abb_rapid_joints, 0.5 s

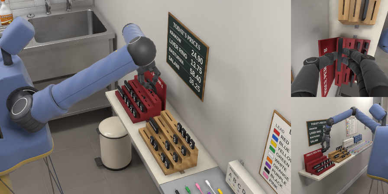R joints 124 22 -114 108 -70 10 -1, 780 -37 222, 28 -3 -96, -96 7 -28, 7, tips 0 -14 175, 15 15 178, -15 15 178. Torso joints 645. Base. Camera -110 -1680 1449, 38 72 -58, 89 -46 1
MoveAbsJ [124.0,21.7,-114.3,108.3,-70.0,9.8,-1.1], vmax, fine, tool0;
g_MoveTo 7.0;
Set_thumb [0.0,-14.1,175.4];
Set_index [15.2,15.3,177.9];
Set_middle [-15.2,15.5,177.6];
Set_torso [645.2];
Set_base [0.0,0.0,0.0];

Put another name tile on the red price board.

MoveAbsJ [120.6,9.9,-111.3,96.1,-71.4,19.7,-0.4], vmax, fine, tool0;
g_MoveTo 0.0;
Set_thumb [0.0,-3.1,171.4];
Set_index [15.2,3.5,173.2];
Set_middle [-15.2,4.5,173.2];
Set_base [0.1,0.1,0.0];
